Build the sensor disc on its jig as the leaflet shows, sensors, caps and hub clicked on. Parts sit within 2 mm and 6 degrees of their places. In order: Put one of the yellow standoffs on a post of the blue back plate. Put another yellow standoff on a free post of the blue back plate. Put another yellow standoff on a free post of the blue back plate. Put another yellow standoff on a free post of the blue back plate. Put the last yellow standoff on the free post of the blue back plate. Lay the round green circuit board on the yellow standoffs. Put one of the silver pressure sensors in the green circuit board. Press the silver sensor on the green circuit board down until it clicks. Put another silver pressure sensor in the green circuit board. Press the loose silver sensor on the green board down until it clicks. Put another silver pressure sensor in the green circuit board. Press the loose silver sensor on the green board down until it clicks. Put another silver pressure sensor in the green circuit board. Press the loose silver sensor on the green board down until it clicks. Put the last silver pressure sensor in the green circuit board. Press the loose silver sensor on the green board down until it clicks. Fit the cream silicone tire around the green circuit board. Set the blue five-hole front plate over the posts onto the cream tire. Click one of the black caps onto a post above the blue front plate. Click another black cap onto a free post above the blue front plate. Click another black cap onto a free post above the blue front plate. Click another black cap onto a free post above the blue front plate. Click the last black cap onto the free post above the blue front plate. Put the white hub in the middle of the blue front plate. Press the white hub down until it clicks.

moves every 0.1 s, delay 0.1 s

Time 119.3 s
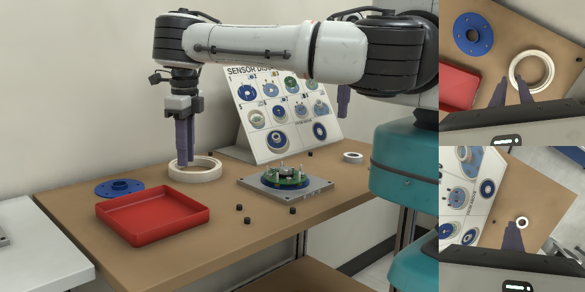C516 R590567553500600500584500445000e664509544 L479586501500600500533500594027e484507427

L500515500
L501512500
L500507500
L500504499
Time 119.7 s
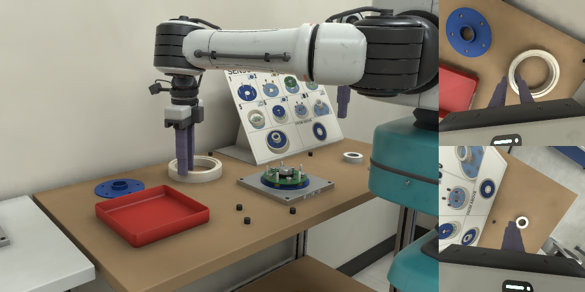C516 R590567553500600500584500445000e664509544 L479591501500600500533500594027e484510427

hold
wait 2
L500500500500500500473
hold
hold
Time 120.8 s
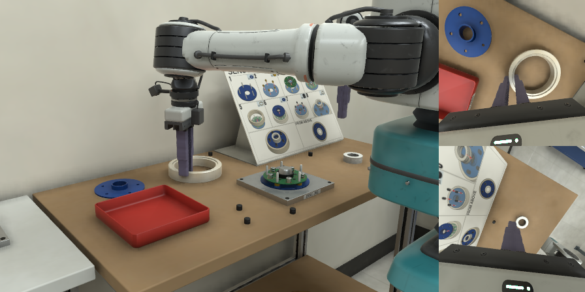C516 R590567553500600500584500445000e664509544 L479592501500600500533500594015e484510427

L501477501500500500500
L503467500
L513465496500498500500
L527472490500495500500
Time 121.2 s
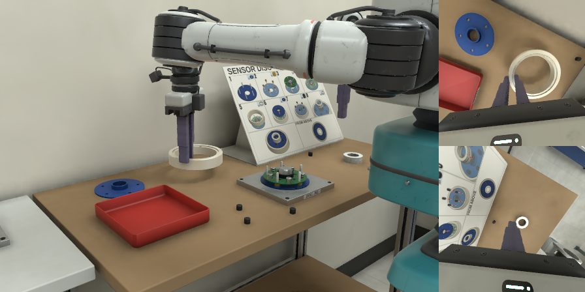C516 R590567553500600500584500445000e664509544 L480581501499600500533500595015e484506427

L539483486500492499500
L547492483500491499500
L550498482500490499500
L551500481500490499500e499493495
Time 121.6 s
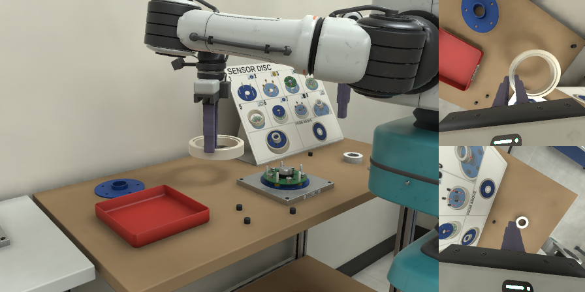C516 R590567553500600500584500445000e664509544 L497575494499600500521500598015e482501422

Re501496500 L551500481500490499500e501491499
L552500482500491499500
L552500482500491499500
L552500482500490499500
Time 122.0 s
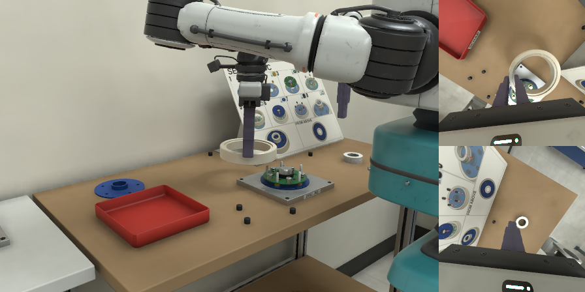C516 R590567553500600500584500445000e664508544 L520575486499600500507500600015e483498421

L548501483500491499500
L541503485500492499500
L529504490500494499500
L515504495
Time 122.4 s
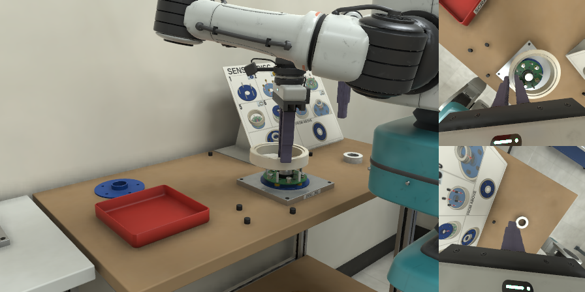C516 R590567553500600500584500445000e664508544 L539576479499600500494500600015e485496427

L506503498500499499500
hold
hold
hold
L500501501
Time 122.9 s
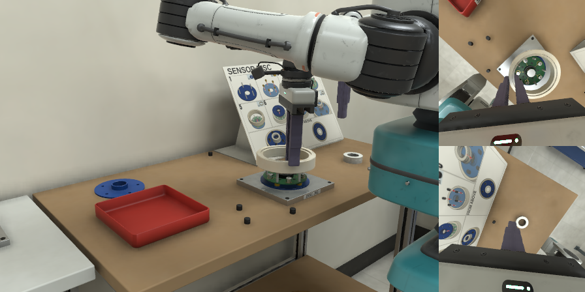C516 R590567553500600500584500445000e664508544 L541577478500600500492500600015e486497429

L500504501
L500508500
L500510500501500500500
L500512500
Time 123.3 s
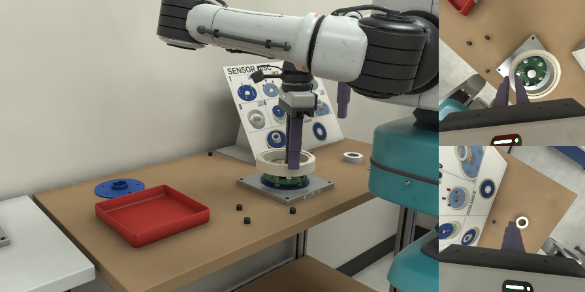C516 R590567553500600500584500445000e664508544 L541580478500600500492500600015e486498429

L500512500
L500510500
L500508500
L500507500
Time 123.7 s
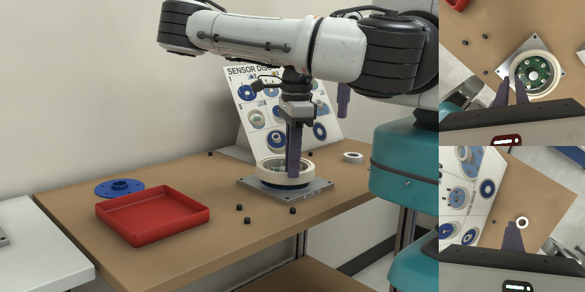C516 R590567553500600500584500445000e664508544 L541585478500600500492500600015e486501430

L500505501
L500504501
L500504500
hold
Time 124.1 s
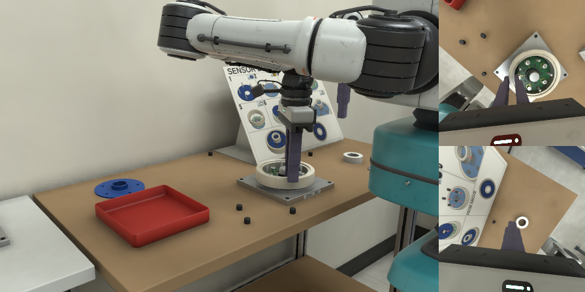C516 R590567553500600500584500445000e664508544 L542587478500600500492500600015e486503430

hold
hold
L500500500500500500510
L500500500500500500508
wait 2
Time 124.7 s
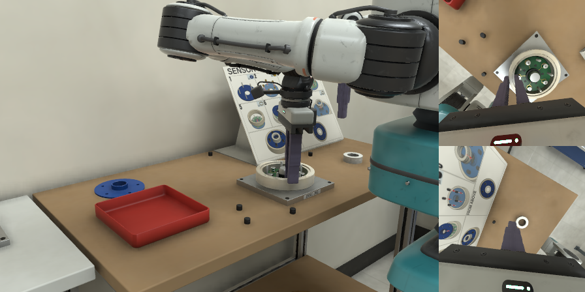C516 R590567553500600500584500445000e664508544 L542588478500600500492500600017e486503430

hold
hold
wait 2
L500493500e501492500
L499486500
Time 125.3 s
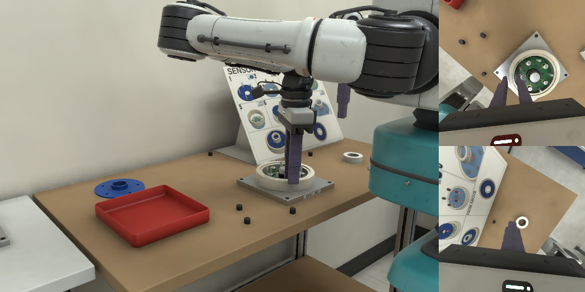C516 R590567553500600500584500445000e664508544 L542587478500600500492500600023e486503430

L494480501
L485479501500500501526
L470484503500500502500
L458491505499500503500
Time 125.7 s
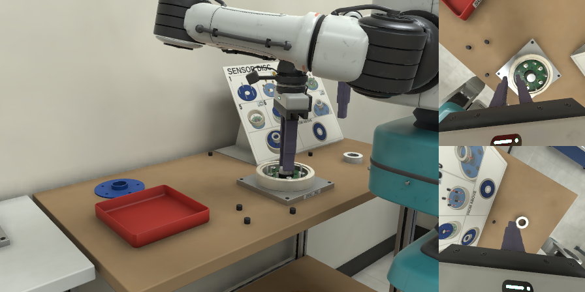C516 R590567553500600500584500445000e664508544 L537579479499600500492499600023e485498427

L451496506499500503500
L449499505500500503500
L449501505500500503500
L449501506500500503500
